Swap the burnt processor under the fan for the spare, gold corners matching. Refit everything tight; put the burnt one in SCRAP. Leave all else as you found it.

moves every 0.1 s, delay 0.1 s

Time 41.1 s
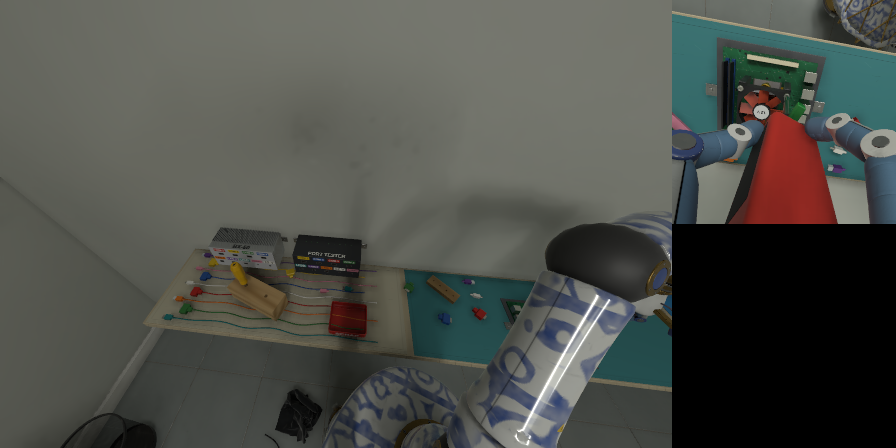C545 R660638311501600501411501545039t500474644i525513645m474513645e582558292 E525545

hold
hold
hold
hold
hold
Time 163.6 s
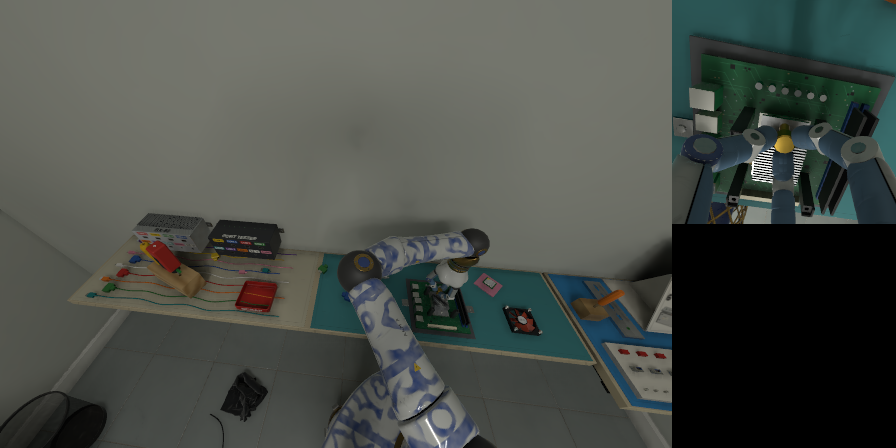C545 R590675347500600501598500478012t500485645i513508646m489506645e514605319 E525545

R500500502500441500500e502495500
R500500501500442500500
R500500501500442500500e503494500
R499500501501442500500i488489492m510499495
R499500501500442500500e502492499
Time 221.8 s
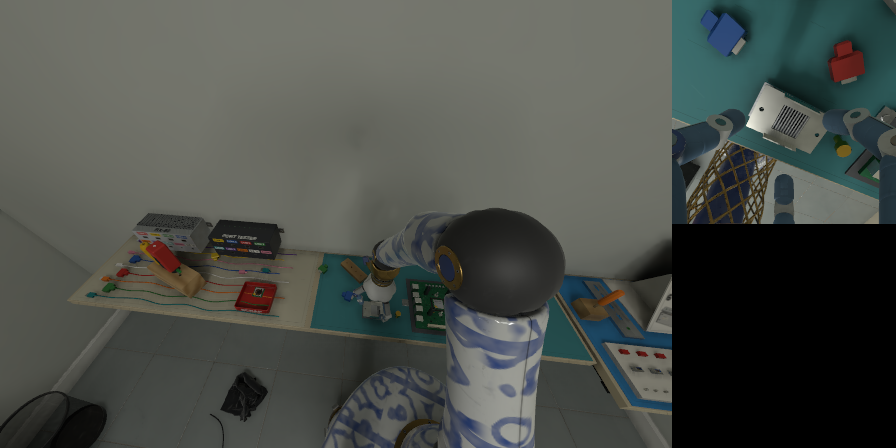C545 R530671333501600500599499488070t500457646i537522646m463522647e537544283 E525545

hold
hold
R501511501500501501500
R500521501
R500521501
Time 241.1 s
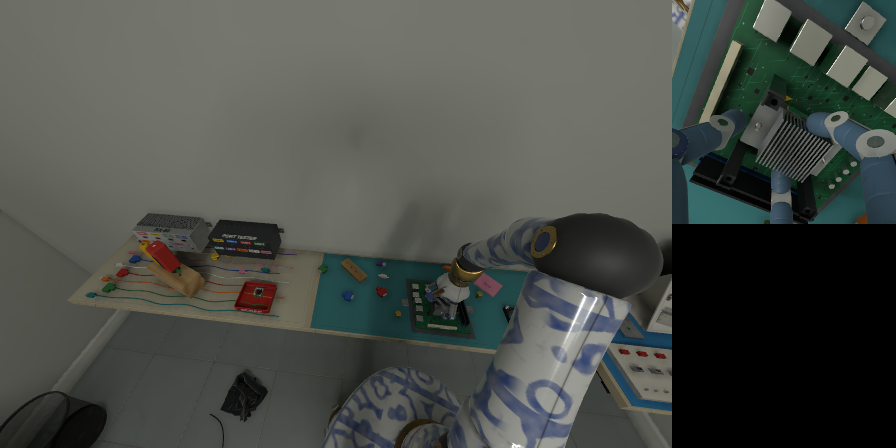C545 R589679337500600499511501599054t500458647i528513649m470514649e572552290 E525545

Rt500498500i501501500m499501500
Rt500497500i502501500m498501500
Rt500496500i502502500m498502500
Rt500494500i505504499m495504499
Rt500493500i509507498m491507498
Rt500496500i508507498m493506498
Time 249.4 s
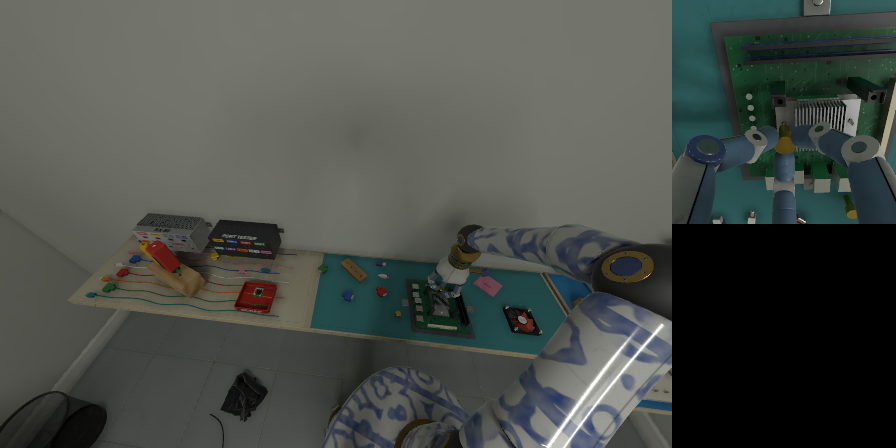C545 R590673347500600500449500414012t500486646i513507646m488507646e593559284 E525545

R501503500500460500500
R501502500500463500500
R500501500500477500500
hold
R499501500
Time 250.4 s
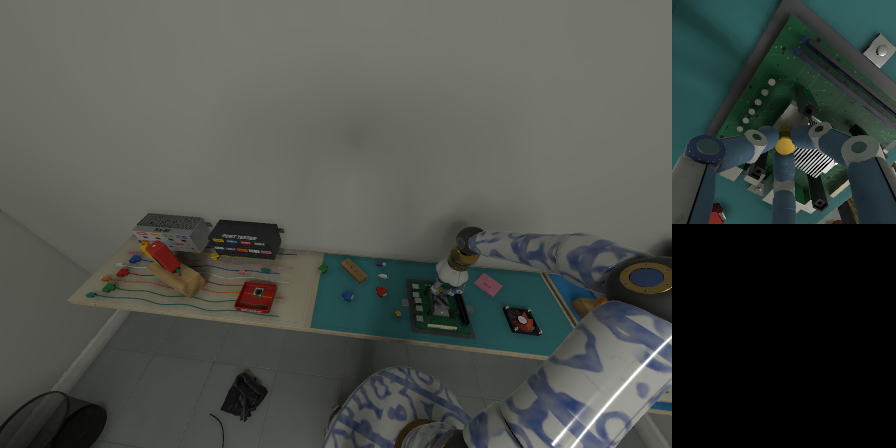C545 R590675347500600500498500400012t500486646i513507646m488507646e598562283 E525545

R500501500500525500500
R499500500500547500500m511492494
R500499500500557500500
R500499500500559500500
R500499500500559500500
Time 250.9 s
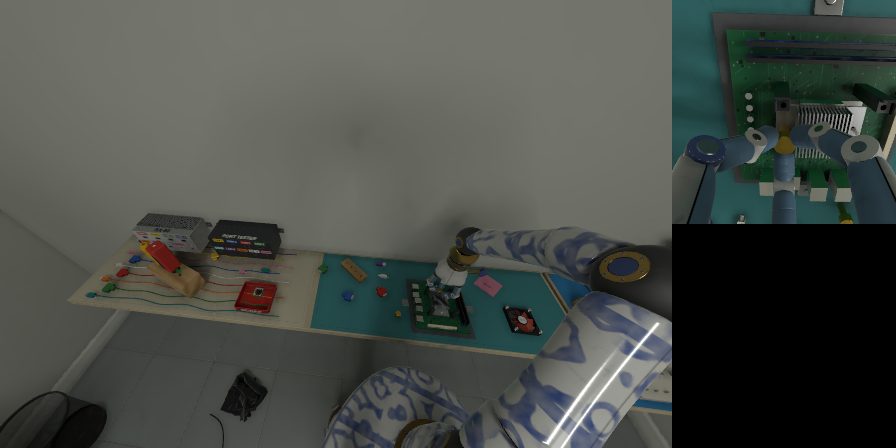C545 R589675347500600500426500433012t500486646i514506646m489508646e591559286 E525545

R500500500500559500500
R500499500500559499500
R500499500500559499500i487495493m510492493
R500500500500559500500
R500499500500559500500
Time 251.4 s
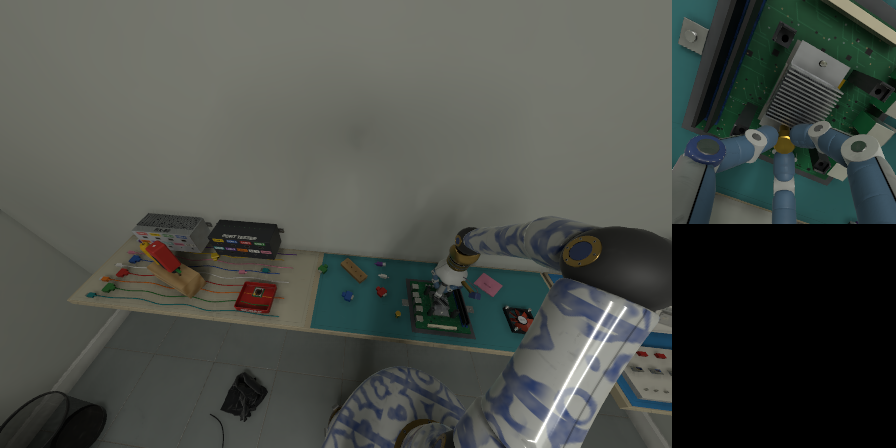C545 R590676348500600500407500537012t500486646i513507645m488507646e581556289 E525545

R500499500500559500500
R500500500500559500500
R500499500500558500500
R500499500500558500500
R500500500500559500500
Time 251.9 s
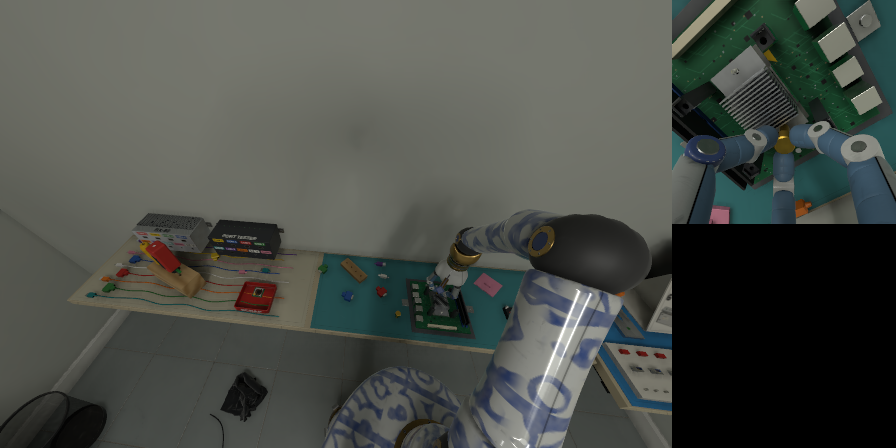C545 R590675347500600500492500600012t500486646i514506645m488507646e573554293 E525545

R500500499500559500500i487497494m510491494
R500499499500559500500
R500500499500559500500
R500500500500559500500
R500500500500559500500
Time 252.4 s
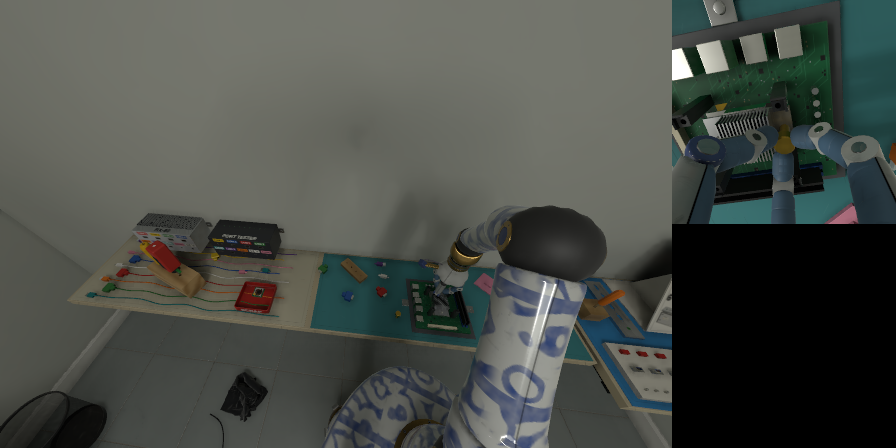C545 R590676347500600500580500560012t500486646i513507646m488506646e565554296 E525545

R500500499500559500500
R500500499500559500500
R500500499500559500500
R499500499499558500500
R499500499499558500500
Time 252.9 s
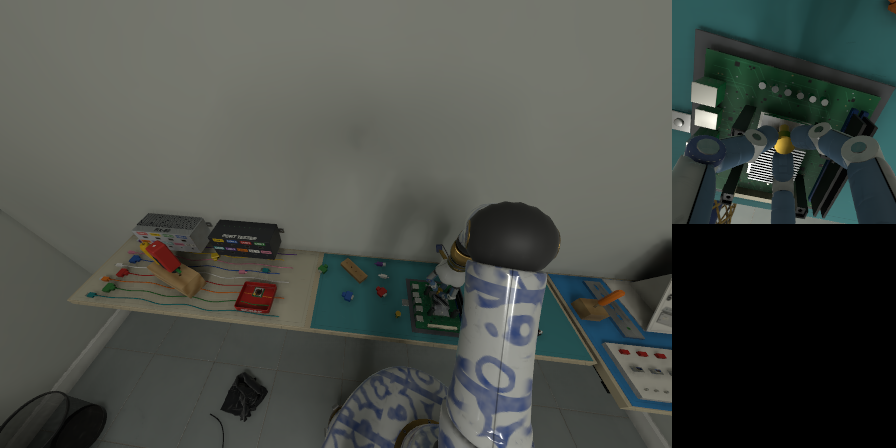C545 R590676347500600500583500445012t500486646i513508646m488506646e554556300 E525545

R499500500500559500500
R499500499500559500500
R499501499500555500500
R499500499499534500500
R499500499499512500500
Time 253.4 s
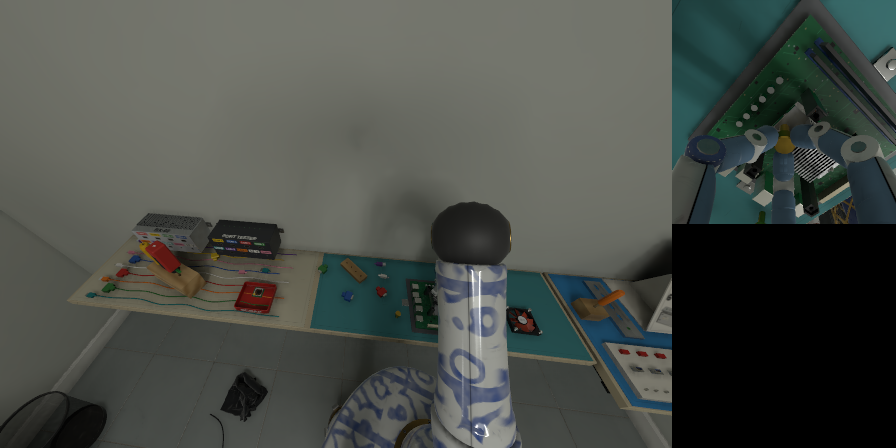C545 R590675347500600500506500400012t500486646i513507646m488506646e547559303 E525545

hold
hold
Rt500508496i490496495m508494495
R499499499500495500500t500503499i497499499m503498499
R500498499500475500500t500499500i501500500m499500500
R500496499500452501500t500499500i501501500m499501500
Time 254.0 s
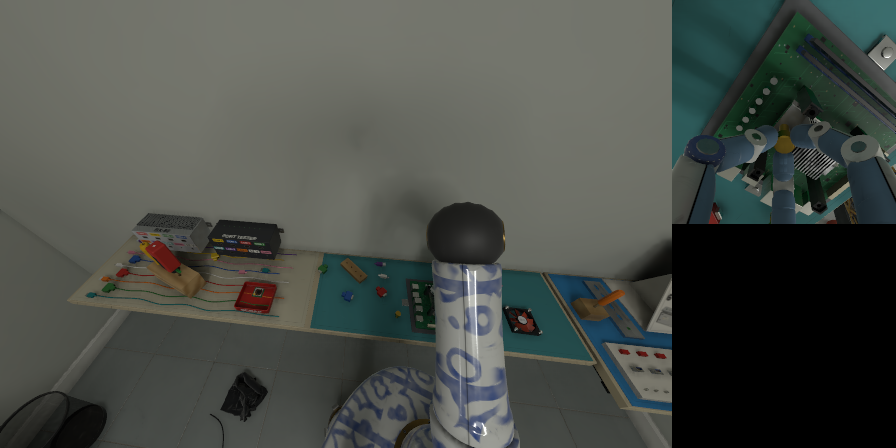C545 R590675347500600500508500400013t500485647i514507646m488506646e547558303 E525545

R500495499500442501500t500498500i501501500m498501500
R500495499500441500500i501501499
R501497500500441500500m498501500
R501498501501441500500t500498500i501501500m498502500
R501499500500441500500m498502500
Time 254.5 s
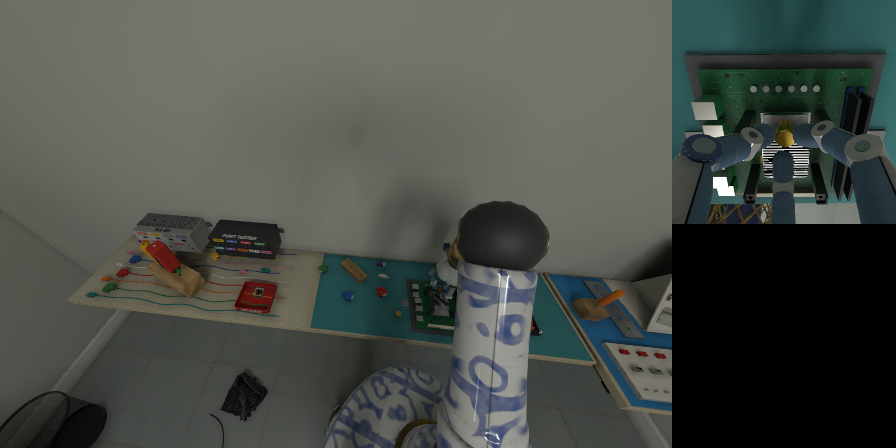C545 R590673347500600500591500460018t500483647i515509645m485508646e556554298 E525545

R500500500500441500500
R500500501500441501500
R501500500500441501500
R501500500500441500500
R500500500500441500500
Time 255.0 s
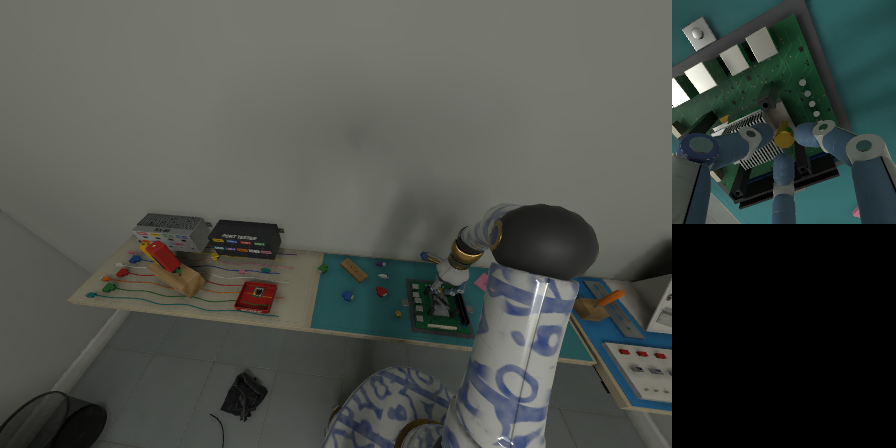C545 R590674347500600500583500556021t500481647i516509646m484509646e564553295 E525545

R500499501500442500500
R500499501500442500500
R500500500500441500500
R500500500500441500500
R500500500500441500500
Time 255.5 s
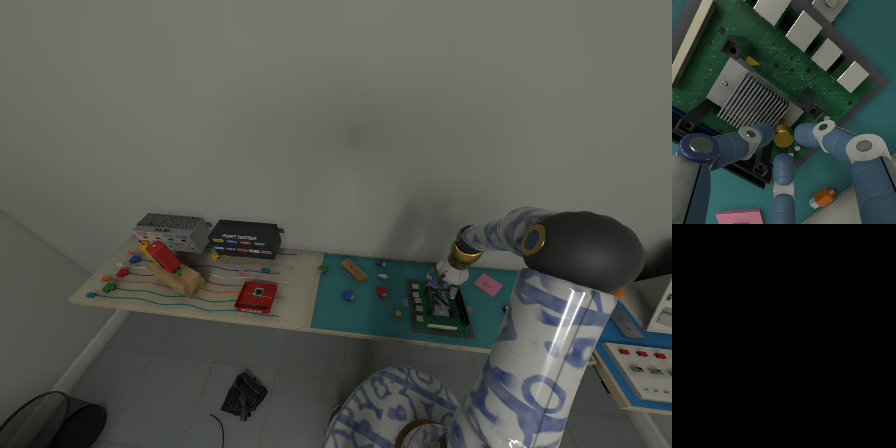C545 R590673348500600500486500599021t500481647i516509646m484509646e572553292 E525545

R499500500499441500500
R500500500499442500500
R500500500500442500500
R500500500500442500500
R499500499500441500500
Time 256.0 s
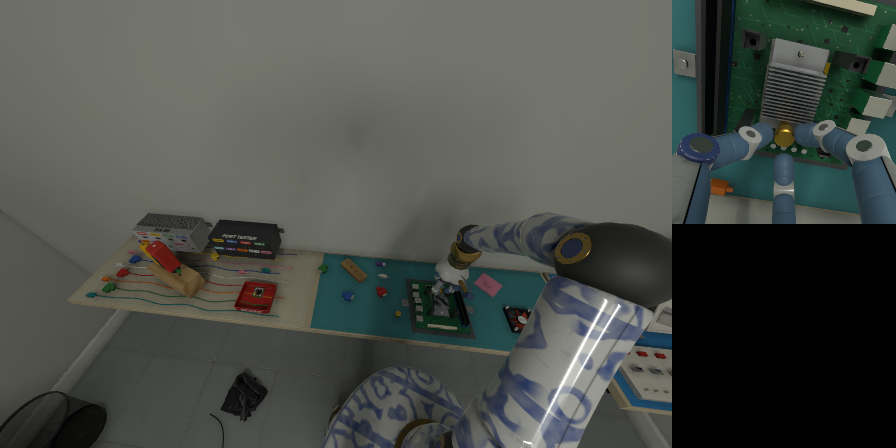C545 R590673348500600500402500521021t500481647i516509646m484509646e583555288 E525545

R499500499500441500500
R500500499500441500500
R500500500499442500500
R500500500499442500500
R500501499500441500500
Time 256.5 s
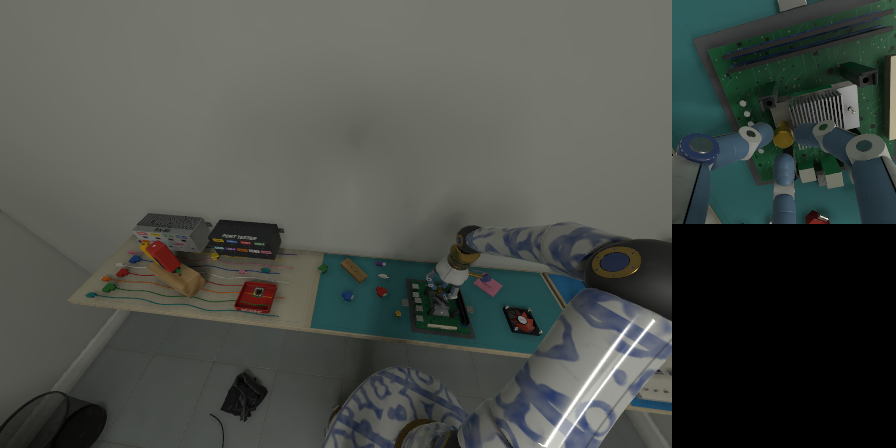C545 R589674347500600500438500421021t500481647i516509646m484509646e593559284 E525545

R501503499500445500500
R500504500500466500500
R500505501
R500503500500499500500
hold
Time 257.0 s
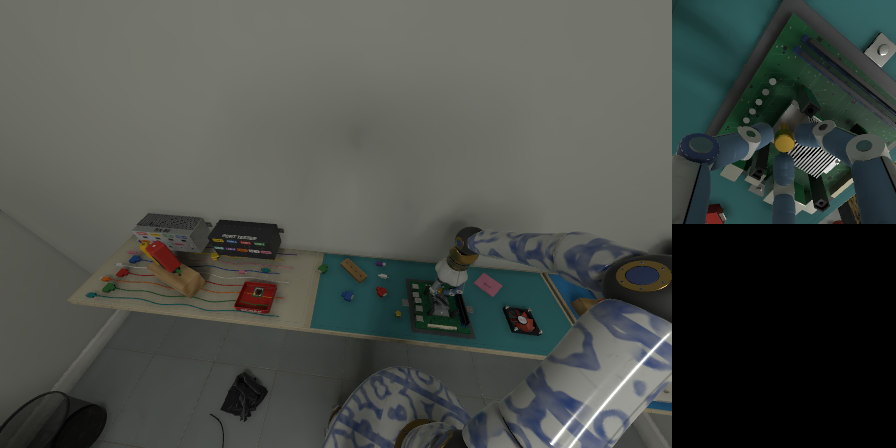C545 R589675347500600500498500400021t500481647i516509646m484509646e597562283 E525545

hold
Rt500505500i497498501m504498500
hold
Ri496498500m504498500
Rt500503498i497498498m504498498
R500500499500512500500t500506496i492496495m508495495
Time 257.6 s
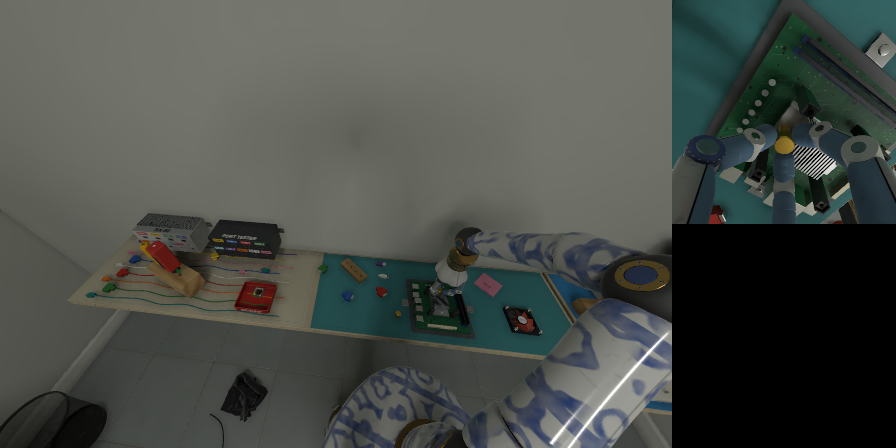C545 R589675347500600500497500400016t500485647i514508647m486508647e597562283 E525545

R500500500500535500500t500508496i490494494m510494494
R500500500500551500500t500510495i489494494m511494494
R500500500500556500500i489494494m511493494
R500499500500556500500i488494494
R500499500500556500500
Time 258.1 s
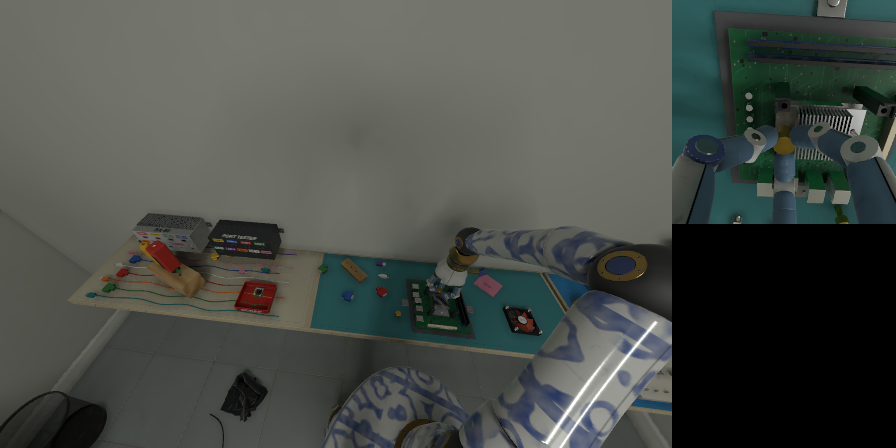C545 R590676347500600500429500430013t500485646i513507646m490509646e590558286 E525545

R500500501500557500500t500511495m506488494
R500500501500557499500t500509496i489497495m503488496
R500500500500556499500t500510496i488497494m505487495
R501500501500556500500t500510495i487496493m506487494
R501500501500556500500i488496494
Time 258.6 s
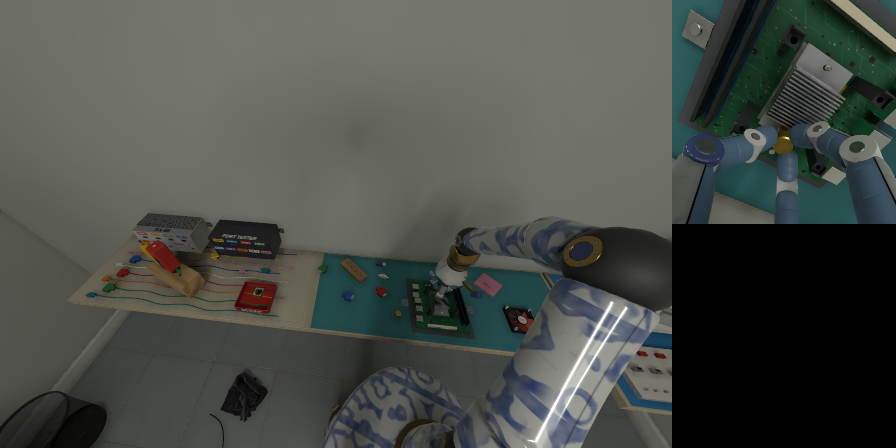C545 R590676347500600500404500529013t500485646i512507646m489509646e581555290 E525545

R501500500500556500500i489495494
R501500500500556500500
R501500500500556500500
R501499500500556500500
R501500500500556500500
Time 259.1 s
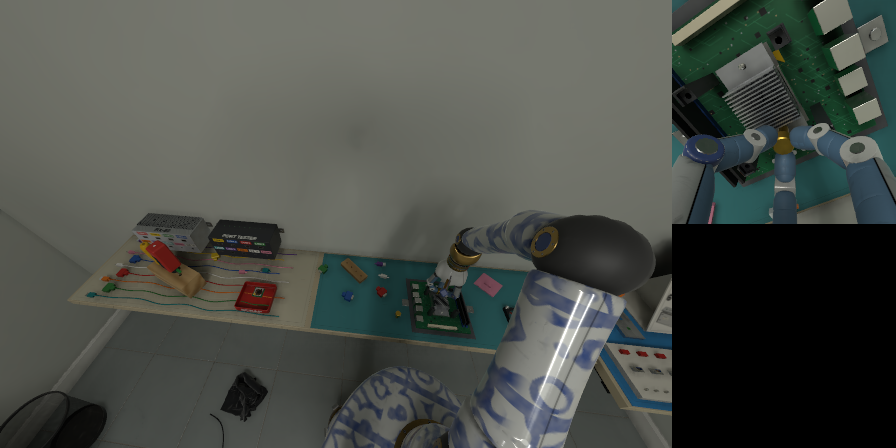C545 R590676347500600500468500595012t500485646i512506646m488508646e574554292 E525545

R501501500499556500500i489499495m508487493
R501500499499556500500
R501500498500556500500
R501501498500557500500
R500500498499557500500
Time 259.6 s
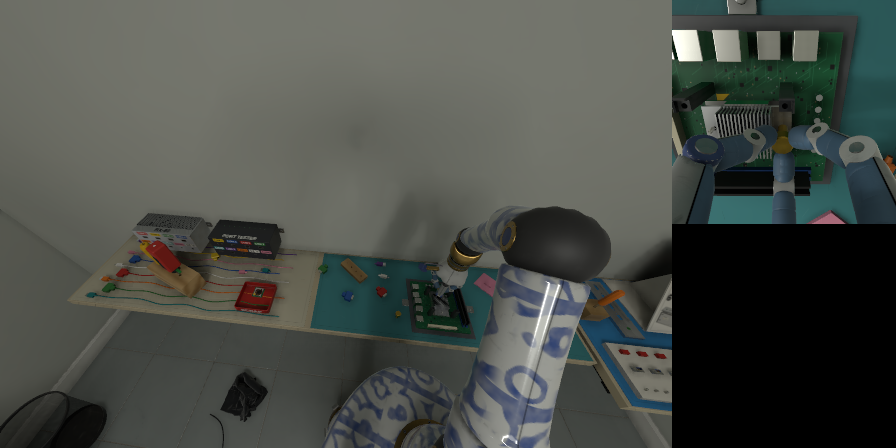C545 R590676347500600501567500574012t500485646i512506645m487507646e566554295 E525545

R500500498499556500500
R500500498500556500500
R499500497500556500500t500511495i491496496
R499500497499556500500
R498500498499556500500
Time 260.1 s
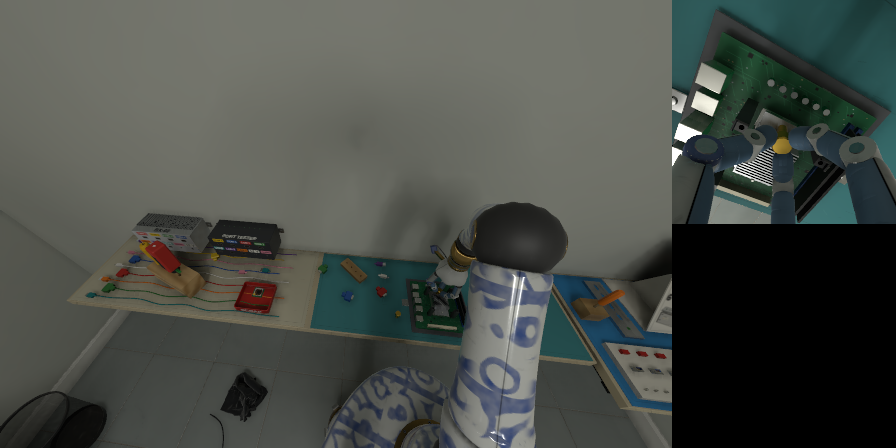C545 R590676347500600501594500466012t500485646i511507645m487506646e555556300 E525545

R498500498499556500500
R498500498500556500500
R498501499500556500500
R498501499499556501500
R498500499499543501500
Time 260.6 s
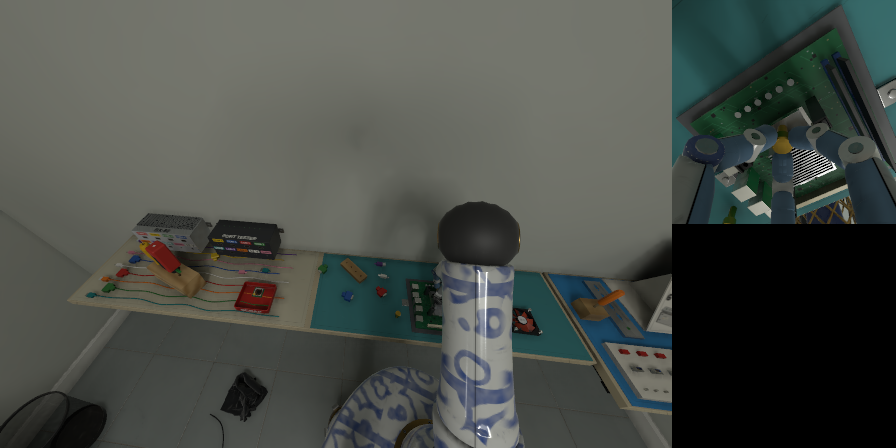C545 R590675347501600501516501401012t500485646i511507646m487506646e546559304 E525545

R497500500500521500500
Rt500511494i492495495m510489493
hold
R498501500
R498500500t500506498i496498498m505494497
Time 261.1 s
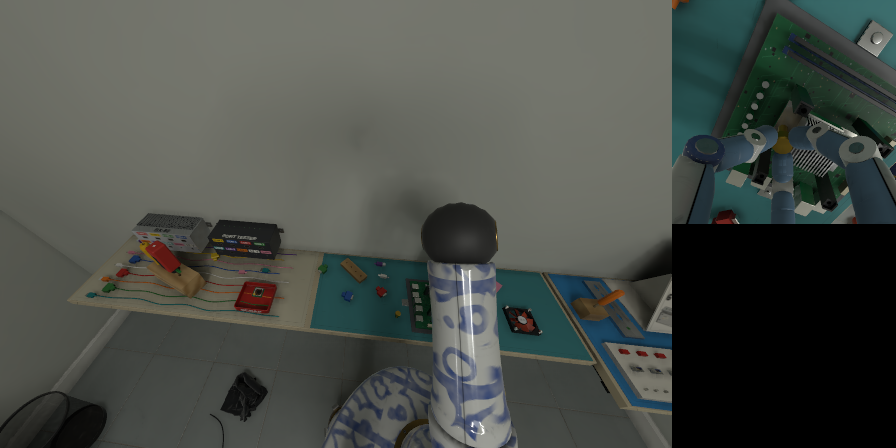C545 R590675347501600501486501401012t500485646i512506645m487506646e544560304 E525545

Rt500500501i500500501m500499500
R498499500499486501500t500499500i501500500m499500500
R498497499499464501500t500498500i501501500m498500500
R499496499500448500500t500498499i501501499m498501500
R500496499500444500500
R500497500500444500500m499501500
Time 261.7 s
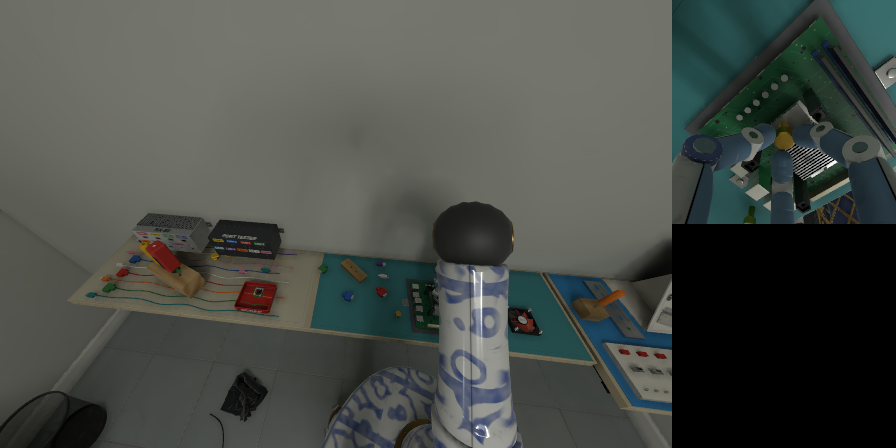C545 R590674347500600500542500409017t500483646i514509646m485507646e549557301 E525545

R501498500500444500500t500499500i501500500m499501500
R501499500500444501500i502501500m499502500
R501500500500444501500i502501501
R501500500500444500500
R500500500500444500500
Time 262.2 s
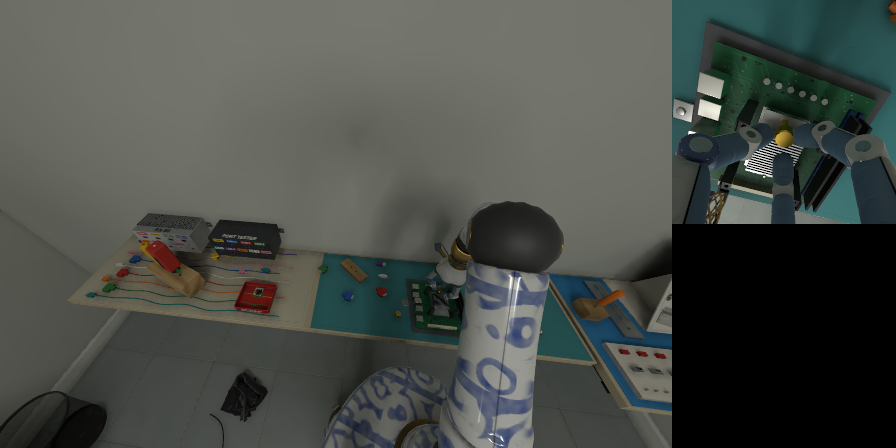C545 R590674347500600500600500493021t500482646i516509646m484509646e558554297 E525545

R500500500500444500500
R501500500500444500500
R500499500500444501500
R500499500500444501500
R500500501500444500500
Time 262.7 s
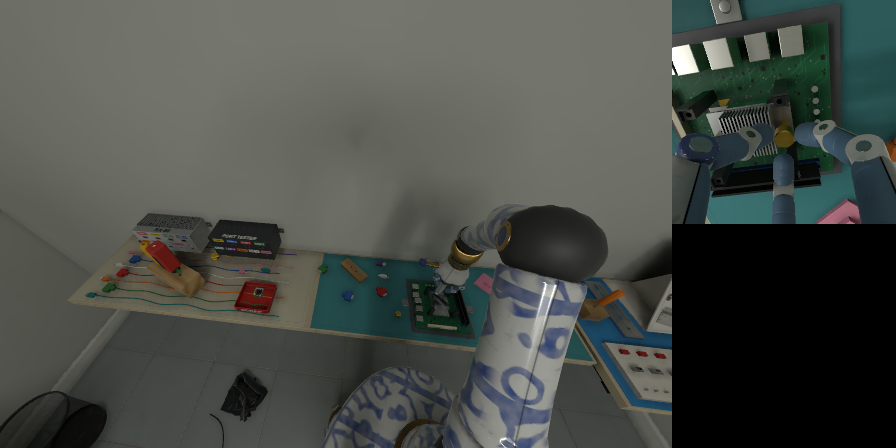C545 R590673347500600500555500584022t500482646i516510647m483509646e567553294 E525545

R500500501500444500500
R500500500500444500500
R500500500500444500500
R500500500500444500500
R500500500500444500500
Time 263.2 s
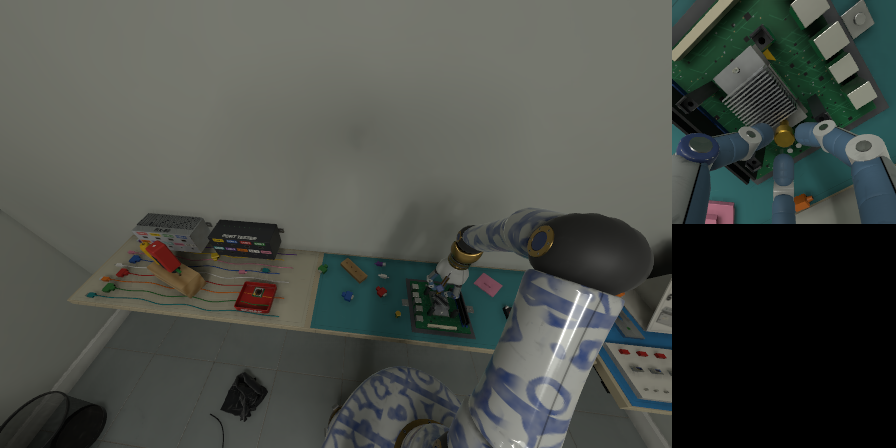C545 R590674348500600500453500588022t500482646i516510647m483509646e576554291 E525545

R500500500499444500500
R499500500499444500500
R499500500500444500500
R500500499500444500500
R500500499500444500500
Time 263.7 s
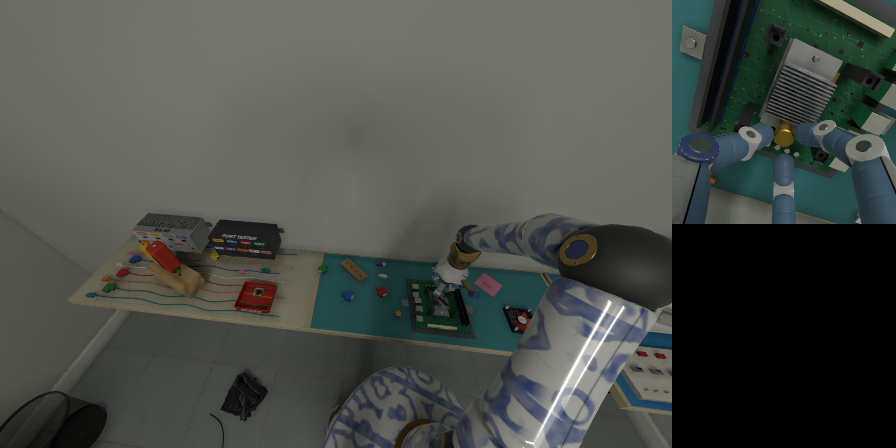C545 R590674348500600500400500502022t500482646i516510647m483509646e584556287 E525545

R500500500500445500500
R500499500500444500500
R500500499499444500500
R500501499500444500500
R500502499500444501500
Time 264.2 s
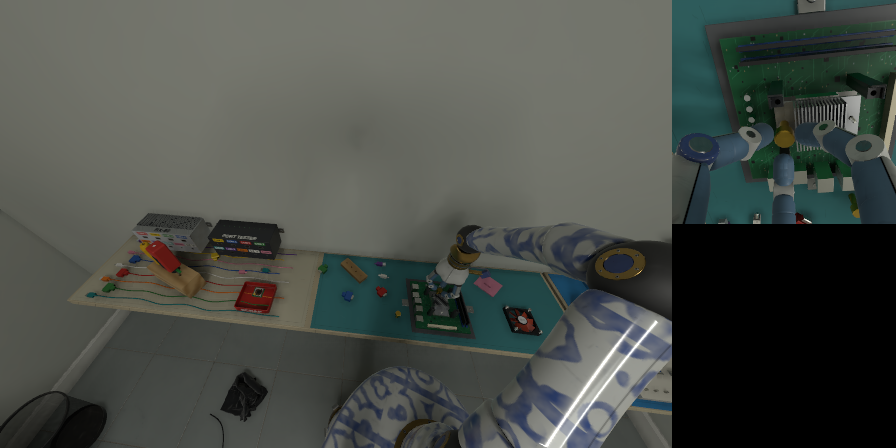C545 R590674347500600500450500413022t500482646i516510647m483509646e593559284 E525545

R500503500500457500500
R500505500500480500500e512510498
R499504500500495500500e509508499
Re504503500
hold
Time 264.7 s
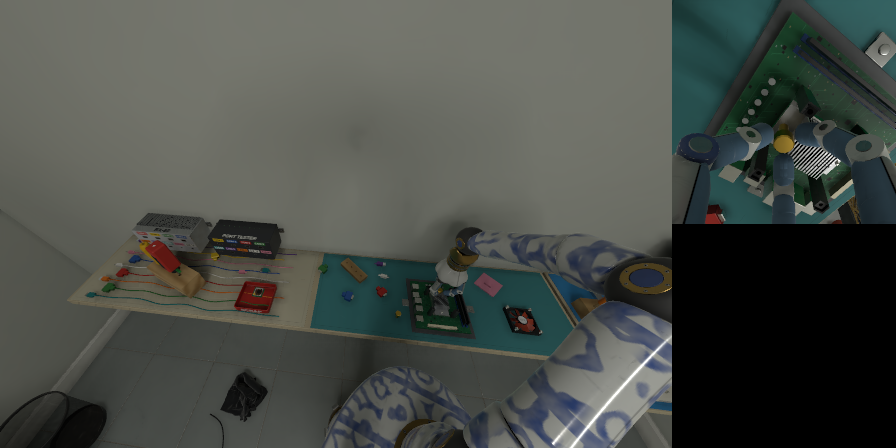C545 R589675347500600500498500400022t500482646i516510647m483509646e599563282 E525545

hold
hold
R500500500t500504500i496497500m504498500
hold
Rt500504500
Rt500502499i497498498m502499499
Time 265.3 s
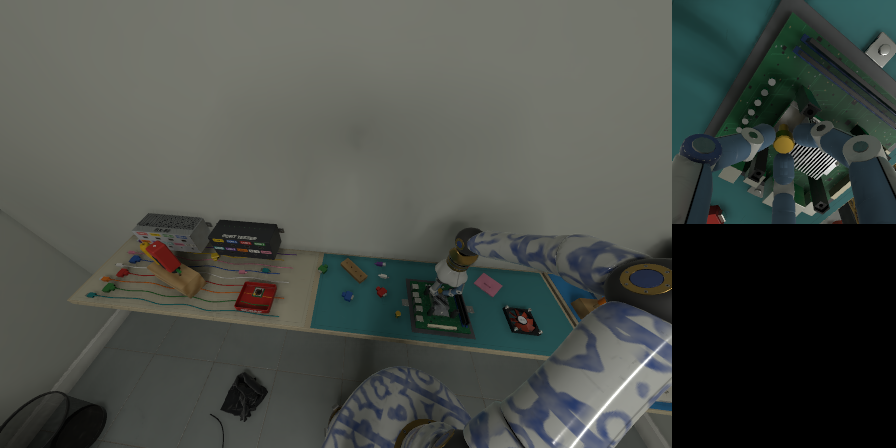C545 R589676347500600500498500400016t500484647i514508647m486508646e599563283 E525545

Rt500505497i493496495m506497496
Rt500508495i489494493m510494494
R500500500500513500500t500508496i489494494
R500499500500535500500
R499499500500550500500t500505498i493496497m506496497
R500499500500556500500t500506497i491495496m507495496
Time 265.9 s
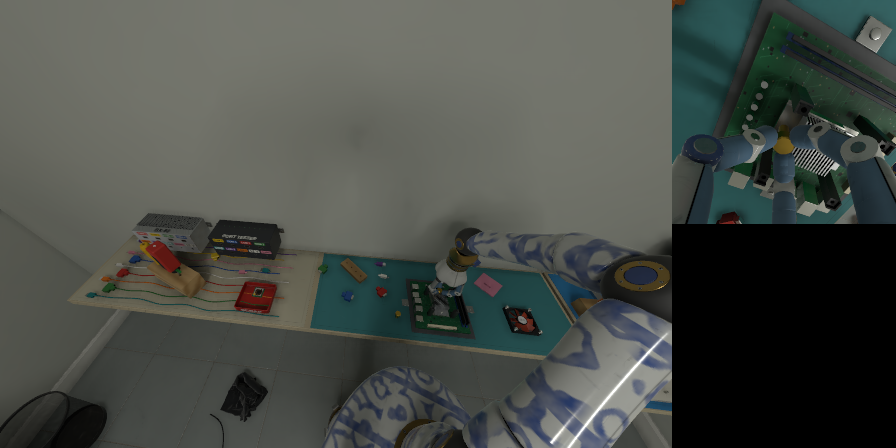C545 R589676347500600500464500407013t500485645i513507646m488507645e595561284 E525545

R500499500500556500500t500508496i489495494m508495495
R500499500500556500500t500509496i488494494m509494495
R500500501500557500500i488496494m505489496
R501500501500557499500m502488497
R501500501500556499500t500510495
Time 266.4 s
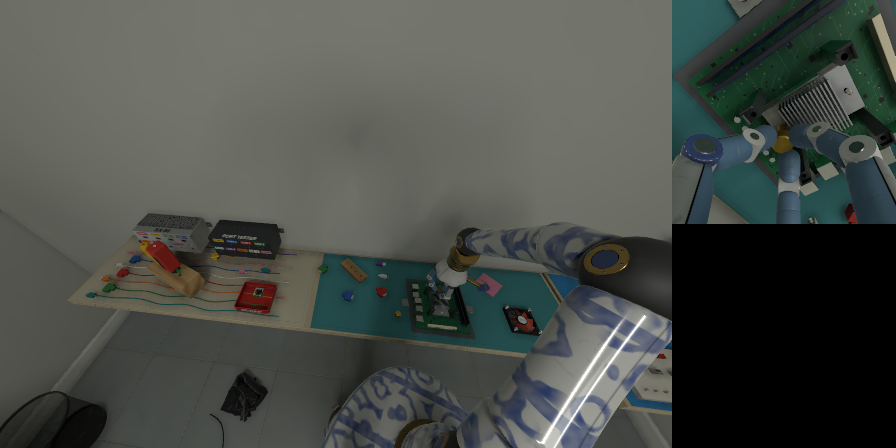C545 R589676347499600500403499476012t500485646i513506646m491510644e588558287 E525545

R501500501500556500500
R501500501500556500500
R501500500500556500500m504488496
R501500500500556500500
R502500500499556500500
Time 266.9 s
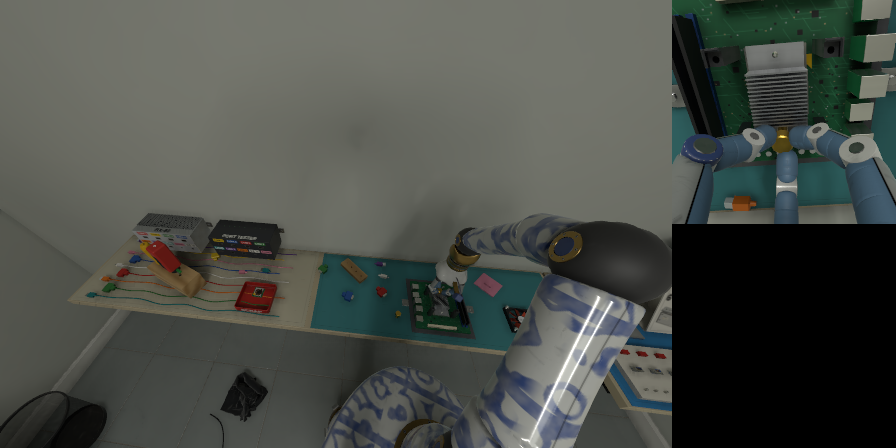C545 R590676347500600501440499580012t500484646i511507646m490509645e577555291 E525545

R502500499499556500500m504487495
R501500499500556500500
R501501498500556499500
R501500498499556500500
R501501498499556500500
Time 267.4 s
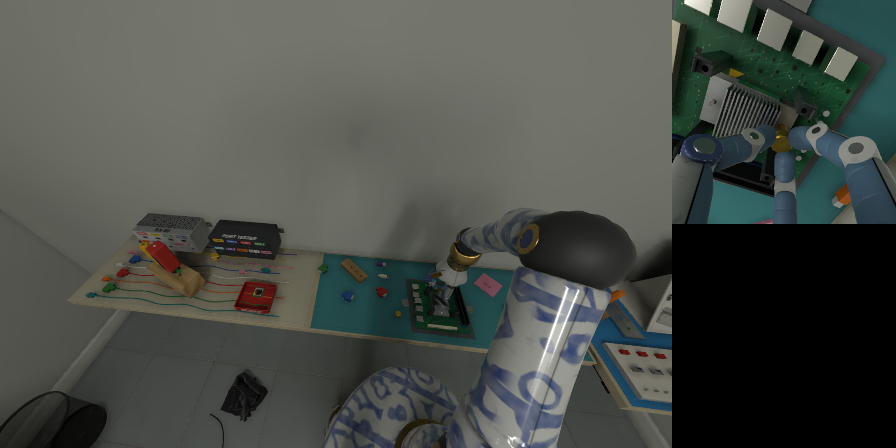C545 R590676348500600501531499595012t500484646i511507645m489508645e570554294 E525545

R500501497499557500500t500512494i492495495m503487495
R499501497500557500500t500511495
R499501497500556500500t500512494m504488495
R499501497499556501500
R498501497499556501500
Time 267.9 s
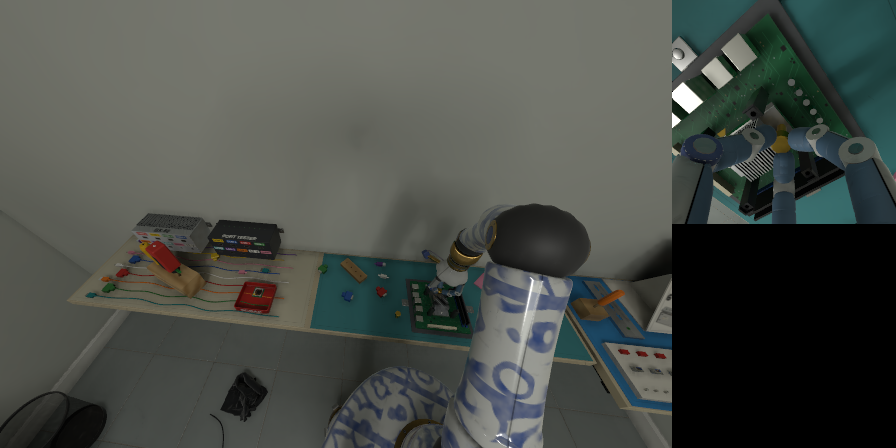C545 R590676348500600501598499518012t500484646i510507645m488507645e561554297 E525545

R498501497499556500500
R497501498499556500500i494494496
R497501498499555500500
R497501499500556500500
R497502499500556500500
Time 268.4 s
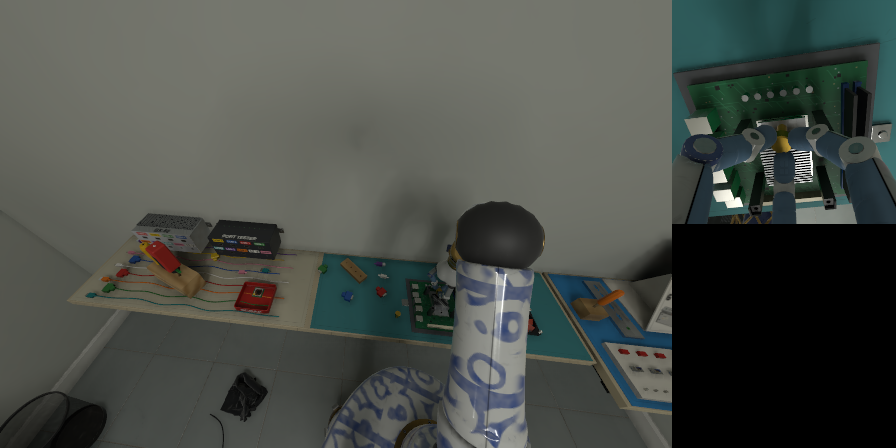C545 R590675347500600500564500423012t500484646i511505645m488507645e552557301 E525545

R497502499499556501500i492495495m506492496
R498501500499543501500
R498501500500521500500
hold
Ri491493495m506495497
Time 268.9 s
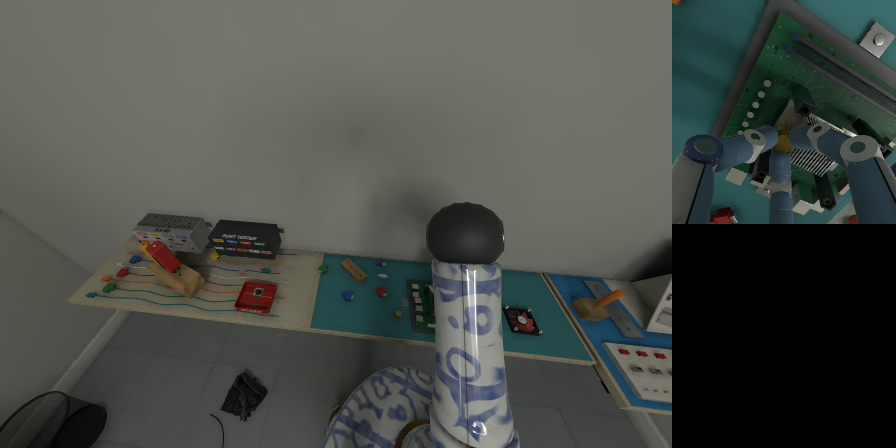C545 R590675347500600501487501401012t500486646i512506645m487504644e545559304 E525545

hold
Rt500505498i495496498m503497499
Rt500499500i499500500m500499500
R498500499499486500500i501501500m499500500
R499498499499464500500t500499500m499500500
R500497500500448501500
R500496499500443501500
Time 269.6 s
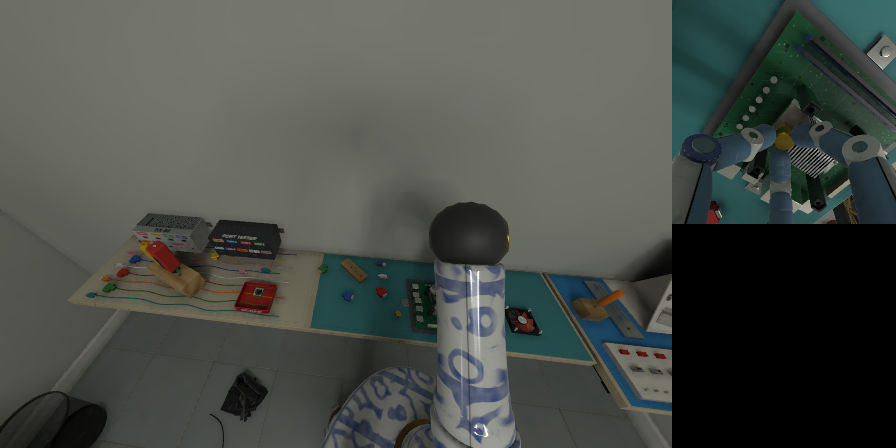C545 R590675347500600500511500401015t500484646i514508646m486504644e547558303 E525545

R500497499500443500500
R500499499500444500500t500499500i501501500m499502501
R501499500500444500500t500498500i502501500m498504501
R501500500500444500500i502502501m498504502
R500500500500444500500i502501501m498503501
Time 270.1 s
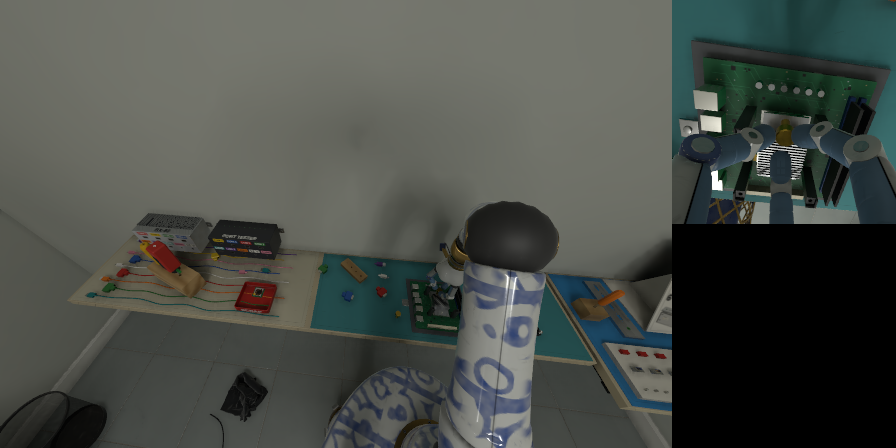C545 R590674347500600500593500462017t500483646i514508645m486506645e556555298 E525545

R501499500500444500500t500499501m499502501
R501499500500444501500
R500500501500444501500
R500500501500444500500
R500500500500444500500
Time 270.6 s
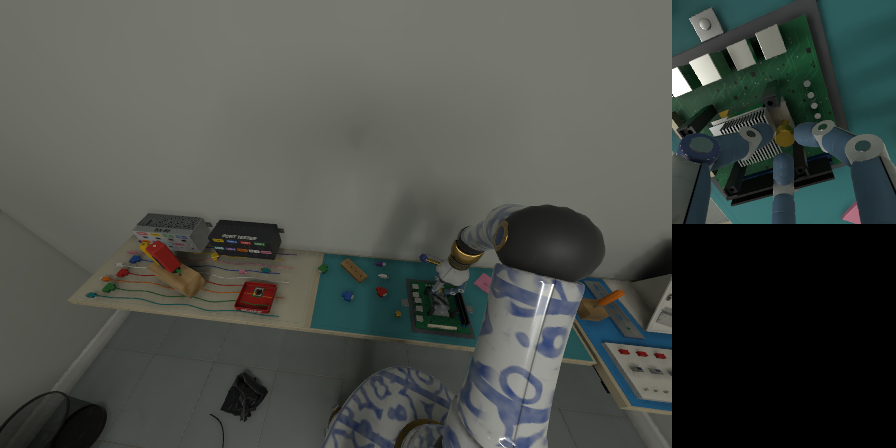C545 R590674347500600500571500571021t500481647i516509646m484509646e566553294 E525545

R500500500500445500500
R501500500500445500500
R500500500500444500500
R500500501500444500500
R500500500499444500500
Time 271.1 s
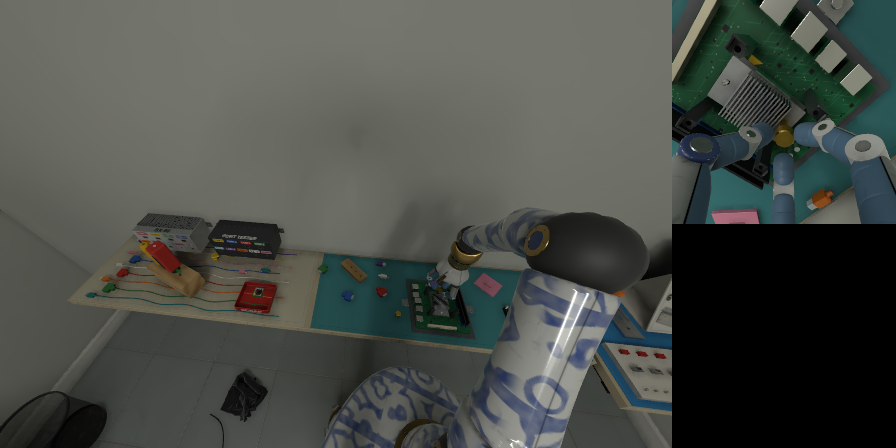C545 R590674347500600500473500596021t500481647i516509646m484509646e575554291 E525545

R500500500499444500500
R499500500500444500500
R499499500500444500500
R499499500500444500500
R500500500500444500500
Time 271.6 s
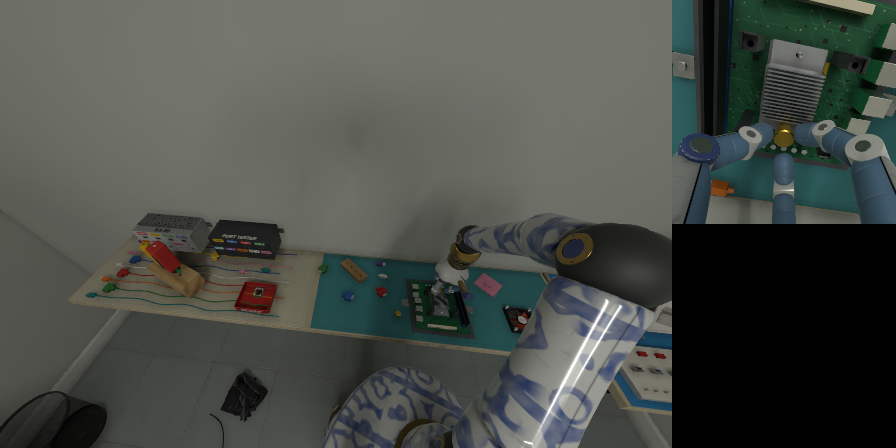C545 R590674348500600500406500533021t500481647i516509646m484509646e581555288 E525545

R500501499499444500500
R500500499499444500500
R500500499500444501500
R500500499500445501500
R500501499500444500500
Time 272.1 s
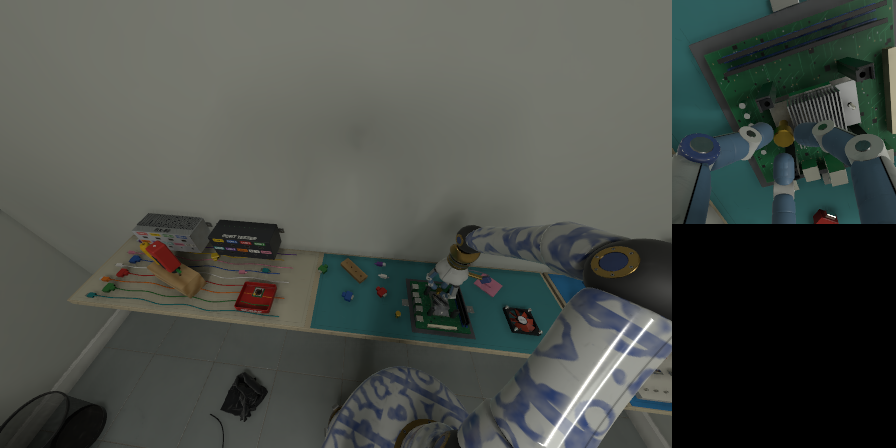C545 R589674347500600500433500426021t500481647i516509646m484509646e593559284 E525545

R500502500500444500500
R500503500500457500500
R500505500500479500500
R500504500
R500502500
